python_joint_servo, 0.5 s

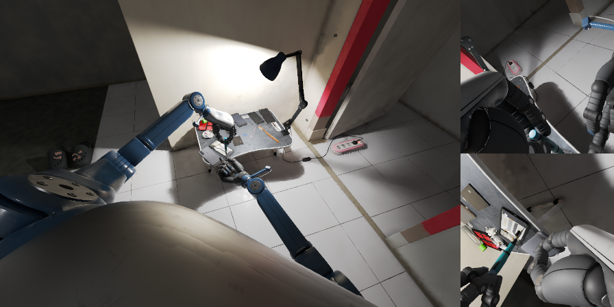R joints 24 -2 -57 67 85 -18 110, 654 373 364, 31 87 38, 13 35 -93, 0, tips 46 111 135, 41 156 173, 7 57 91, -14 54 83, -31 53 78. L joints 25 42 -18 83 76 -72 -51, 737 402 385, 1 -5 -100, -56 83 -4, 4, tips 22 -55 177, 34 -80 178, 9 -81 177, -14 -61 79, -32 -60 72. Torso joints 5. Camera 123 39 1115, 57 30 -76, 47 -88 0
right.servo_j([0.411, -0.033, -1.003, 1.169, 1.491, -0.320, 1.917])
right.gripper.move(0.000)
right.move_thumb(0.046, 0.111, 0.135)
right.move_index(0.041, 0.156, 0.173)
right.move_middle(0.007, 0.057, 0.091)
right.move_ring(-0.014, 0.054, 0.083)
right.move_little(-0.031, 0.053, 0.078)
left.servo_j([0.438, 0.740, -0.311, 1.440, 1.333, -1.253, -0.890])
left.gripper.move(0.004)
left.move_thumb(0.022, -0.055, 0.177)
left.move_index(0.034, -0.080, 0.178)
left.move_middle(0.009, -0.081, 0.177)
left.move_ring(-0.014, -0.061, 0.079)
left.move_little(-0.032, -0.060, 0.072)
torso.move(0.005)

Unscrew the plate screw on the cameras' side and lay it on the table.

right.servo_j([0.411, -0.034, -1.003, 1.168, 1.491, -0.319, 1.918])
right.move_thumb(0.046, 0.112, 0.135)
right.move_index(0.041, 0.156, 0.172)
right.move_middle(0.007, 0.057, 0.090)
right.move_little(-0.031, 0.053, 0.077)
left.servo_j([0.267, 0.738, -0.238, 1.676, 0.935, -1.069, -0.209])
left.gripper.move(0.000)
left.move_thumb(0.023, -0.069, 0.172)
left.move_index(0.032, -0.073, 0.175)
left.move_middle(0.008, -0.073, 0.175)
left.move_little(-0.031, -0.060, 0.072)
